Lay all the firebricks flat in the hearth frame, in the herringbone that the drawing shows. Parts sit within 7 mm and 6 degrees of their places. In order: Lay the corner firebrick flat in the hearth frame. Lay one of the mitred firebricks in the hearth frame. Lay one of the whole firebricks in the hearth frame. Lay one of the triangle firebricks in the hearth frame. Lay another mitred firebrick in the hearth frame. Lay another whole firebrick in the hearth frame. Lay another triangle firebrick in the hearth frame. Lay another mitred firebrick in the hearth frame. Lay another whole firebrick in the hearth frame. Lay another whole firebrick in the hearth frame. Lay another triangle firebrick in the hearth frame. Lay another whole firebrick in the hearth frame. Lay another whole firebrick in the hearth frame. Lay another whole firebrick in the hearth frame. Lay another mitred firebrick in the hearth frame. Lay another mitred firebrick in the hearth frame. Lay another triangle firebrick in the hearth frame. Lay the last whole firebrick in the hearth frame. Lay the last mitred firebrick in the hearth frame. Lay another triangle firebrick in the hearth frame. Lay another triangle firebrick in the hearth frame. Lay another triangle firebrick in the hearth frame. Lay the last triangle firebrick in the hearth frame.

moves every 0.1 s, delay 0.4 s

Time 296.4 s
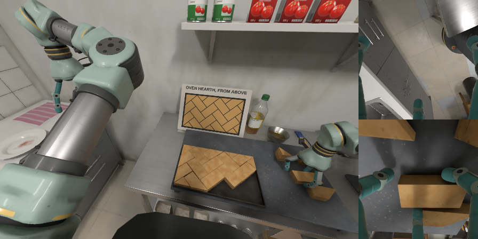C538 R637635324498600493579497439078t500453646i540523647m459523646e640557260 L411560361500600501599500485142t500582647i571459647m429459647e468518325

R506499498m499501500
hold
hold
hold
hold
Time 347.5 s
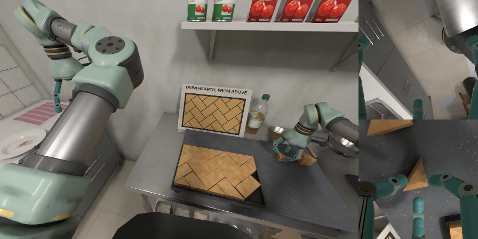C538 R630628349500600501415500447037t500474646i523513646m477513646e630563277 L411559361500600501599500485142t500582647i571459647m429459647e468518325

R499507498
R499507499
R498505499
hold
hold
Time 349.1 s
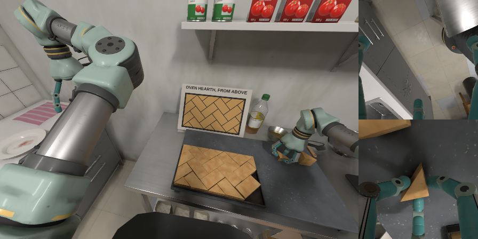C538 R630634348500600501415501447028t500479646i518511646m481511646e630565277 L411559361500600501599500485142t500582647i571459647m429459647e468518325

Rt500509496i490493494m511494495
Rm510494495
Ri491494495
Rm509494496
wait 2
R499495498
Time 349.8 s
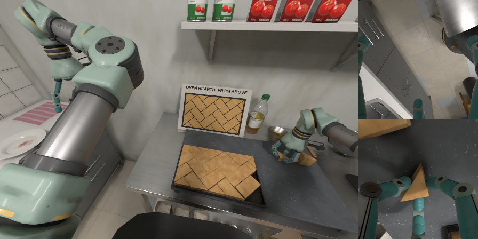C538 R630634348500600501415501447024t500480646i517510646m482510646e630565277 L411559361500600501599500485142t500582647i571459647m429459647e468518325

R499490498
R499483499
R498476499
R496469498
R493465496500502500500
R484469489500507500500
R473478482500513500500
R463487476500519500500
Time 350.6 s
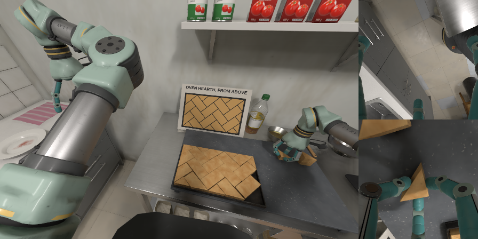C538 R630631348500600501415501447024t500480646i517510646m482510646e630564277 L411559361500600501599500485142t500582647i571459647m429459647e468518325

R456493473500522500500
R453495471500524500500
R451495470500524500500
R450496470500525500500
R450497471500524501500
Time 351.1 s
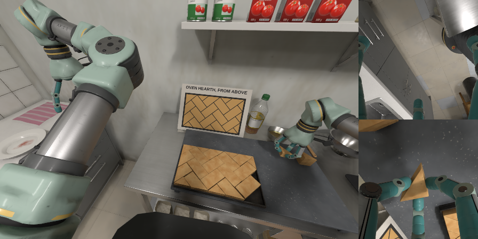C538 R622621344501600501409501458024t500480646i517510646m482510646e634560272 L411559361500600501599500485142t500582647i571459647m429459647e468518325

R452498472500523501500i492494496m509493495
R455498474500522501500
R459498476500520500500
R463498478500518500500
R468498480500516500500
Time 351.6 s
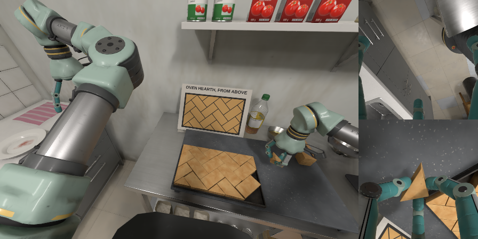C538 R605620334501600501401501488024t500480646i517510646m482510646e635562269 L411559361500600501599500485142t500582647i571459647m429459647e468518325

R471499481500514501500
R476503484500512501500
R481507487500510500500
R487510491
R492512494
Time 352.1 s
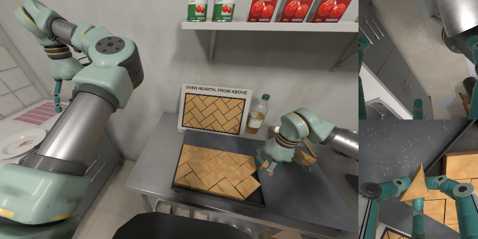C538 R591620326501600501401501513024t500480646i517510646m482510646e635565270 L411559361500600501599500485142t500582647i571459647m429459647e469518325

R496511497
R498508498
hold
hold
hold
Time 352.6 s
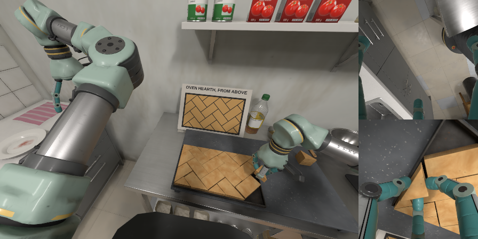C538 R585623322501600501403501523024t500480646i517510646m482510646e634569270 L411559361500600501599500485142t500582647i571459647m429459647e469518325

hold
R499500500
R498502502500500501500
R498504503
R498505502
R498505501499501500500
R497504500
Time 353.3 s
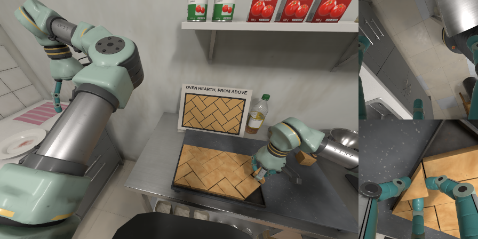C538 R585625322501600501403501523024t500480646i517510646m482510646e634570270 L411559361500600501599500485142t500582647i571459647m429459647e469518325

R496503499t500509496i493494497m508493496
R496502499500500500500
R497502499
R498502499
R498502498
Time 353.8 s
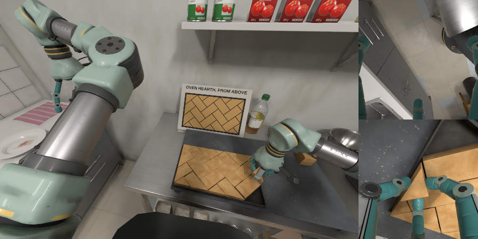C538 R585628323501600500403500524024t500480646i517510646m482510646e633571271 L411559361500600501599500485142t500582647i571459647m429459647e469518325

hold
hold
R499499499
hold
hold
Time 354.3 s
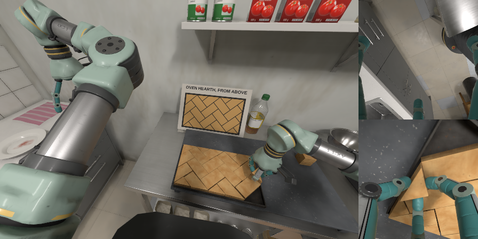C538 R584629323500600500403500523024t500480646i517510646m482510646e632572271 L411559361500600501599500485142t500582647i571459647m429459647e469518325

hold
hold
R499499499
hold
hold
hold
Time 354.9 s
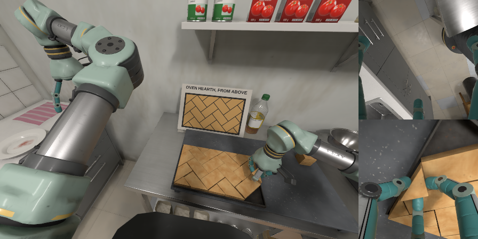C538 R584629323500600500403500523024t500480646i517510646m482510646e633572271 L411559361500600501599500485142t500582647i571459647m429459647e469518325

R500499499
hold
Rt500507497i495495498m506495497
Rt500502499i498498499m502498499
Rt500499500i501500500m499500500
Rt500498500i502501500m498501500
Rt500497500i503502500m497502500
R499499499t500496500i504502500m496502500
Ri504502500
Ri504502500m497502500
hold
Rm498502500
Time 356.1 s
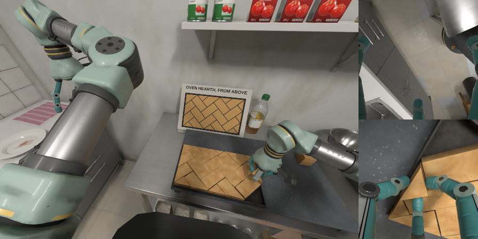C538 R584629323500600500403500523028t500477647i518510646m480510646e633572271 L411559361500600501599500485142t500582647i571459647m429459647e469518325

Ri500500501
hold
Rm500500501
Rm502499500
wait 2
R499497499m501499500
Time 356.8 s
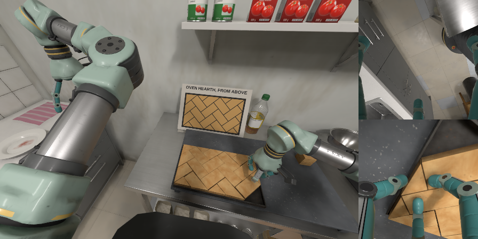C538 R584629323500600500403500523036t500473647i522512646m477513646e633572271 L411559361500600501599500485142t500582647i571459647m429459647e469518325

R498494499
R498489499
R499484499i501501500
R500482499m499501501
R500483499
R500487499
R500490499
hold
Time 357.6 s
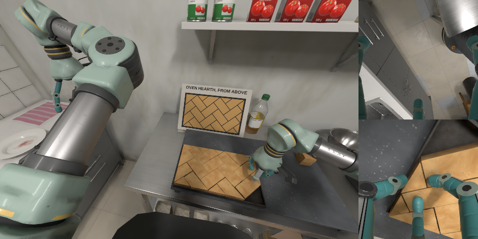C538 R584627323500600500403500523036t500473647i522513647m478512646e633570271 L411559361500600501599500485142t500582647i571459647m429459647e469518325

hold
R500498499
hold
hold
R500495499
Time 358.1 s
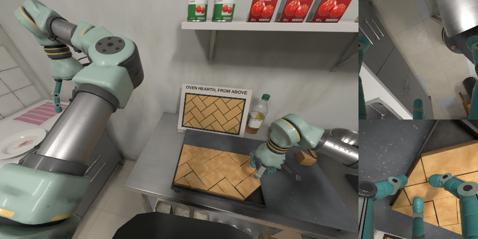C538 R584623323500600500403500523037t500473647i523513647m477513647e633569272 L411559361500600501599500485142t500582647i571459647m429459647e469518325

R501490499
R507484502501497499500
R516481506501494499500
R530484510500490499500
R543489513500486500500
R555493516500482500500
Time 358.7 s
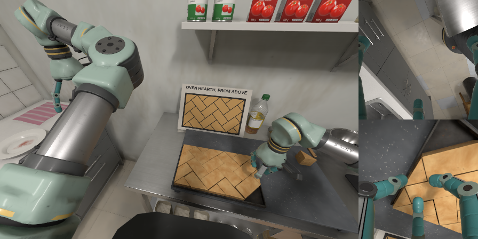C538 R585622323500600500403500523037t500473647i523513647m477513647e633568271 L411559361500600501599500485142t500582647i571459647m429459647e469518325

R563495519500479500500
R567497519500478500500
R570498520500477500500
R570499519501477499500
R569499520501477499500
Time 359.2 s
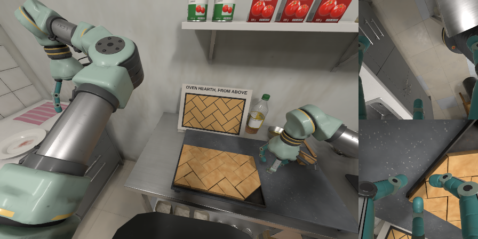C538 R600617329501600501400501505037t500473647i523513647m477513647e637562267 L412559361500600501599500485142t500582647i571459647m429459647e469518325

R566498518501479499500
R561497518501480499500
R556497515500481499500
R551497514500483499500
R546498512500484499500
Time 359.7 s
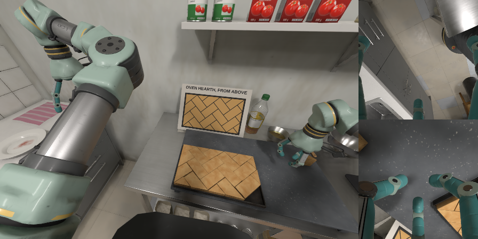C538 R626617336500600501403500477037t500473647i523513647m477513647e638558265 L411559361500600501599500485142t500582647i571459647m429459647e468518325

R541498510501486499500
R534502507501489499500
R526505506501491499500
R517510503
R509512502
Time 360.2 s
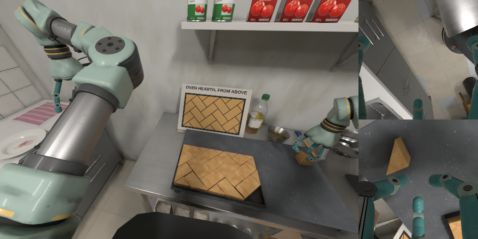C538 R644617341500600501409500458037t500473647i523513647m477513647e635557269 L411559361500600501599500485142t500582647i571459647m429459647e468518325

R504510500
R501507499
hold
R498501498
hold
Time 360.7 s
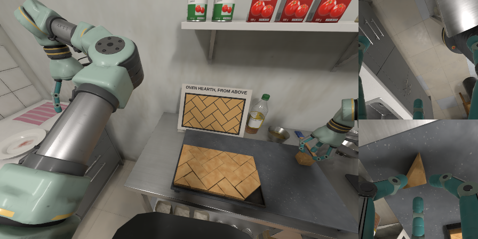C538 R653620343500600501414501449037t500473647i523513647m477513647e633557274 L411559361500600501599500485142t500582647i571459647m429459647e468518325

hold
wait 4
R497498498
R497498498500499500500
hold
hold
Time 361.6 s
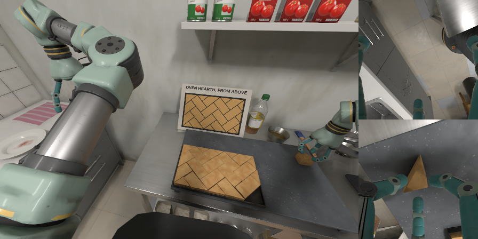C538 R653622343501600501414501449037t500473647i523513647m477513647e632558274 L411559361500600501599500485142t500582647i571459647m429459647e468518325

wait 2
R499500499
R499502499500499500500
R498504499
R498505498500498500500
R498505499
R499505499
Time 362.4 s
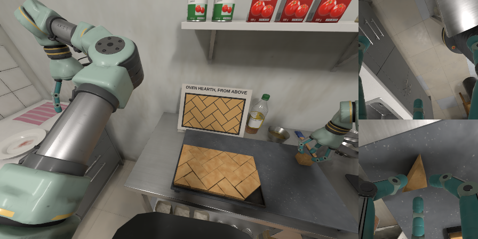C538 R653622343500600501414501448037t500473647i523513647m477513647e632558274 L411559361500600501599500485142t500582647i571459647m429459647e468518325

R499505499
R499505499
R499505498
R498505498
hold
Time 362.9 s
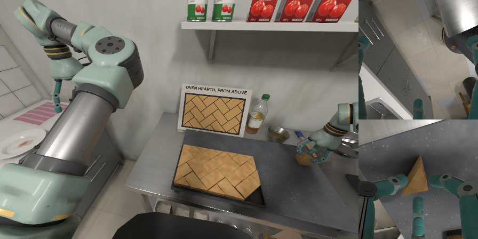C538 R653625343500600501415501447037t500473647i523513647m477513647e632560275 L411559361500600501599500485142t500582647i571459647m429459647e468518325

R498501498
hold
hold
hold
Rt500505500i496497500m505498500
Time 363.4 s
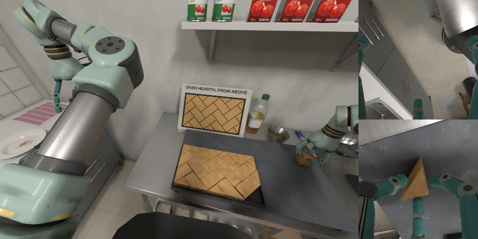C538 R653627343500600501415501447037t500473647i523513647m477513647e632561275 L411559361500600501599500485142t500582647i571459647m429459647e468518325

hold
Rt500506500i496497500m505497500
Rt500505500i495498500m505497500
Rt500501500i495498500m505497500
Rt500502499i498499499m502498499
Rt500506497i494496496m506496496
Rt500510496i491494495m510494494
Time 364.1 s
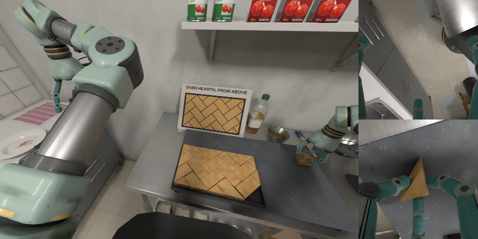C538 R653627343500600501415501447027t500479647i519511647m482511647e632561275 L411559361500600501599500485142t500582647i571459647m429459647e468518325

Rt500510496i489493495m512493494
Ri490494495
Rm510493495
hold
hold
R498494499
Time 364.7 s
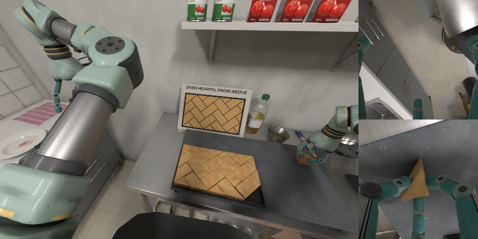C538 R653627343500600501415501447024t500480647i517510646m483510646e632561275 L411559361500600501599500485142t500582647i571459647m429459647e468518325

R498490499
R498482498
R498477497
R490474493500503500500
R480476488500506500500
R465482481500510500500
R453489475500514500500
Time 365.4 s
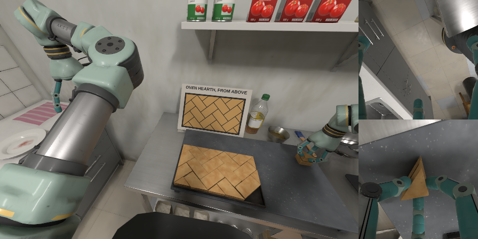C538 R653625343500600501415501447024t500480647i517510646m483510646e632559274 L411559361500600501599500485142t500582647i571459647m429459647e468518325

R445495471500517500500
R440498468500519500500
R436499467500520500500t500510496i491493495
R433498466500520501500
R433499465499520501500
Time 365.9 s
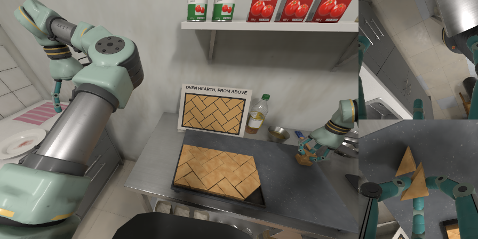C538 R645618339501600501411501454024t500480647i517510646m483510646e636557268 L411559361500600501599500485142t500582647i571459647m429459647e468518325

R434500465499520501500
R435501465499520501500
R436501466500519501500
R439502467500519501500
R442501469500518500500
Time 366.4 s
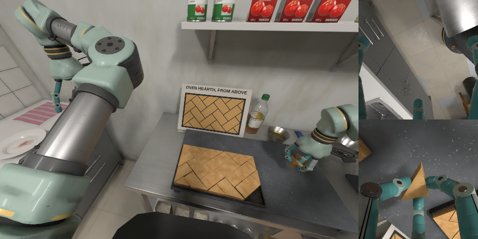C538 R623618328501600502403502477024t500480647i517510646m483510646e640559258 L411559361500600501599500485142t500582647i571459647m429459647e468518325

R447501472500516500500
R450500474500515500500
R455500476500513501500
R460500478500512501500
R468504480499510501500
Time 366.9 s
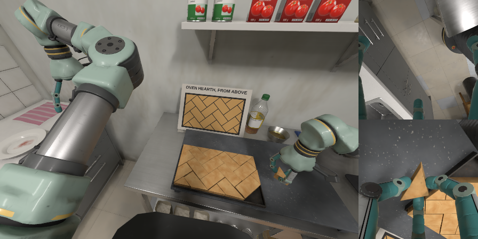C538 R598619316501600501400501504024t500480647i517510646m483510646e640563259 L411559361500600501599500485142t500582647i571459647m429459647e468518325

R475508484499508500500m509492495
R484512488
R491513493
R496511496
R498508498
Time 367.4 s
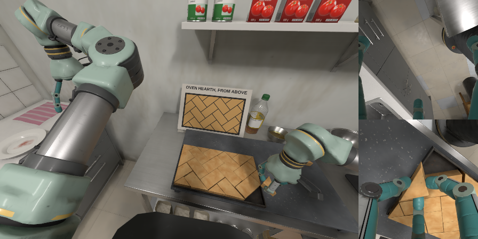C538 R584620308501600501402501519024t500480647i517510646m483510646e638566263 L411559361500600501599500485142t500582647i571459647m429459647e469518325

hold
Ri492493496
hold
hold
hold
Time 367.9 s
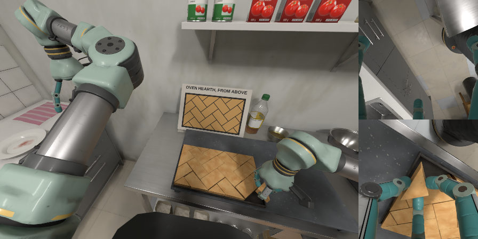C538 R580625306501600500403501523024t500480647i517510646m483510646e637570264 L411559361500600501599500485142t500582647i571459647m429459647e469518325

hold
R500499499
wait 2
R499500499
R498501499501501500500
R498503499
R498504499
R498504500
R498503500
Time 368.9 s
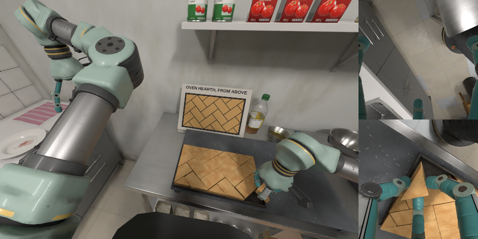C538 R580625306501600500403501523024t500480647i517509646m483510646e637570264 L411559361500600501599500485142t500582647i571459647m429459647e469518325

R498503501
R498503501
R498503501
R499503500
R499503499
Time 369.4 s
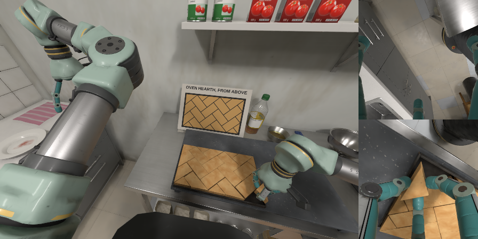C538 R580627306501600501403501524024t500480647i517509646m483510646e636571264 L411559361500600501599500485142t500582647i571459647m429459647e469518325

hold
hold
hold
hold
R500498499
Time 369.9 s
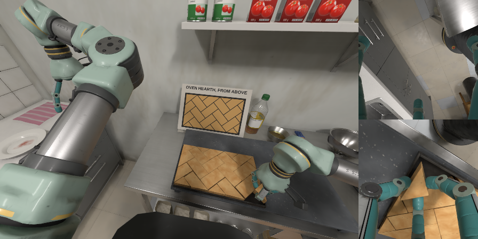C538 R580629306501600501403501523024t500480647i517510646m483510646e636572264 L411559361500600501599500485142t500582647i571459647m429459647e469518325

hold
R501497500
Rt500508497i495494497m507494497
Rt500503499i498498499m502498499
Rt500499500i501500500m499500500
Rt500498500i502501500m498501500
Rt500497500i503502500m497502500
Rt500496500i504502500m496502500
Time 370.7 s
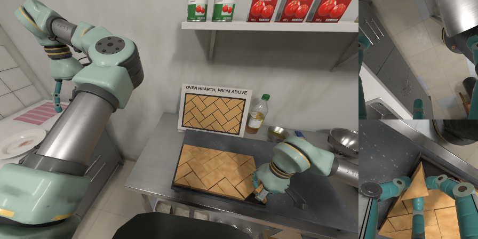C538 R580629307501600501403501523024t500479647i517509646m483510646e636572264 L411559361500600501599500485142t500582647i571459647m429459647e469518325

Ri503502500m496502500
Rt500497499i502502500m497502500
hold
Ri501501500
hold
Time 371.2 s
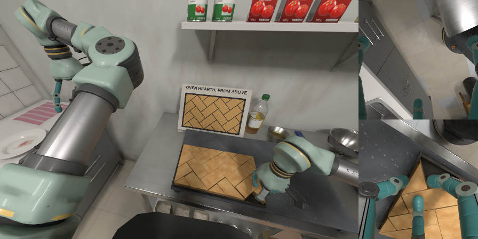C538 R580629307501600501403501524034t500474647i522512646m479512647e636572264 L411559361500600501599500485142t500582647i571459647m429459647e469518325

hold
R499496499
R499493499
R499488499
R499485498
R499483498
R499484498
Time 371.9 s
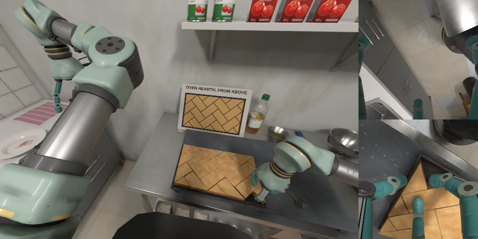C538 R580628307501600501403501524038t500473646i523513646m477513647e636572264 L411559361500600501599500485142t500582647i571459647m429459647e469518325

R499487499
R499491499
R499494499500500501500
hold
hold
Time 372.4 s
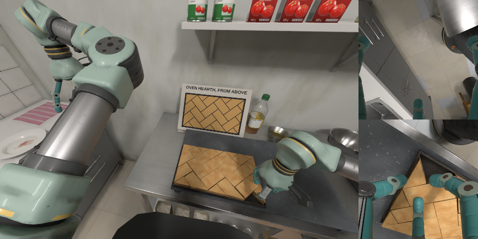C538 R580623306501600501403501524038t500473646i523513646m477513647e637569264 L411559361500600501599500485142t500582647i571459647m429459647e469518325

hold
hold
R500496499500499500500
R502493500500497500500
R505493502500494500500
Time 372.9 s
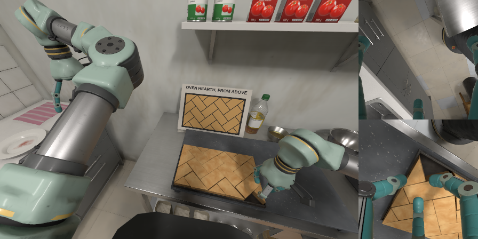C538 R580622306500600501403500524038t500473646i523513646m477513647e637569264 L411559361500600501599500485142t500582647i571459647m429459647e469518325

R509495504500490499500
R513497505500486499500
R516498507500482500500
R519497509500478500500
R521498511500475500500
R522498512500474500500
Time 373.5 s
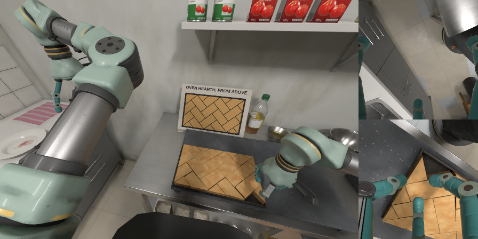C538 R581621307500600501402500519038t500473646i523513646m477513647e637568263 L411559361500600501599500485142t500582647i571459647m429459647e469518325

R523499513500473500500
R523500512500473500500
R523500511501473500500
R523499510501473499500
R523499509501473499500
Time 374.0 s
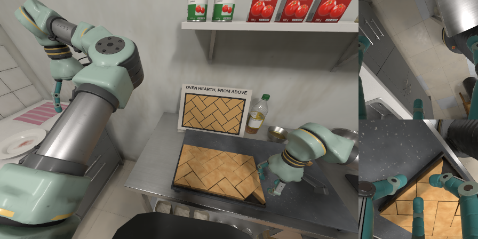C538 R588621310500600501400500492038t500473646i523513646m477513647e639565261 L411559361500600501599500485142t500582647i571459647m429459647e468518325

R523499510500473499500
R523500511500473500500m501499500
R523499512500473500500t500501500m500500499
R522498512500473500500m500500499
R522497512501472500500m499500500
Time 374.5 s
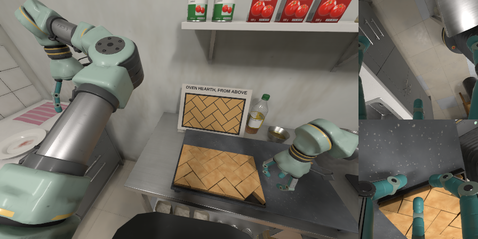C538 R598621315500600501411500455038t500473646i523513646m477513647e641561258 L411559361500600501599500485142t500582647i571459647m429459647e468518325

R522497512501472500500
R523498511501472500500
R524498511500473499500
R523498511500473499500m501500500
R523498511500473499500
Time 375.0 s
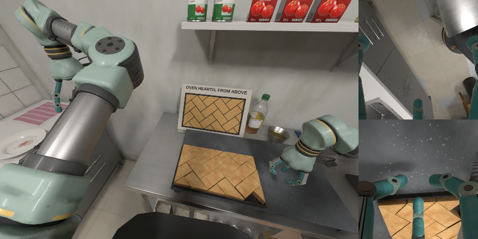C538 R606621319499600501431500427037t500473646i523513646m477513646e641559257 L411559361500600501599500485142t500582647i571459647m429459647e468518325

R522498511500473500500
R523498512501473500500
R523498511500473500500
R523498511501473500500
R523498511500472500500
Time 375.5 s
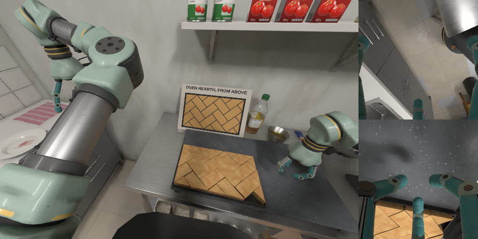C538 R614621323499600500457500410037t500473646i523513646m477513646e641558257 L411559361500600501599500485142t500582647i571459647m429459647e468518325

R524499512500472499500
R524498512500472499500
R523497512501473499500
R523497511501473500500
R523498510501473500500
